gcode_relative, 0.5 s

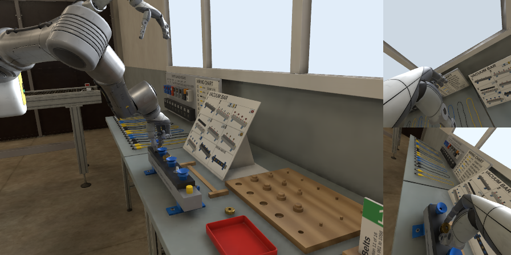R 521 -307 94, 1 0 -100, 79 61 0, 14, tips 15 27 135, 16 68 136, 7 47 80, -11 43 71. L 674 -29 506, 0 0 -100, -100 0 0, 104, tips 9 10 133, 25 -112 135, 6 -113 135, -11 -113 131. Camera 85 -1242 415, 51 82 -24, 84 -54 -5

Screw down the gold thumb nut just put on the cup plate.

T1 G91 G1 X-0.7 Y-0.3 Z-0.1 A-0.3 B0.0 C-30.0 S0.0
T1 M100 (thumb) 1.5 8.5 -2.5
T1 M100 (index) 1.9 -10.2 -3.3
T1 M100 (middle) 0.1 0.1 -5.4
T1 M100 (ring) 0.0 0.1 -5.5
T2 G91 G1 X0.2 Y0.2 Z-0.1
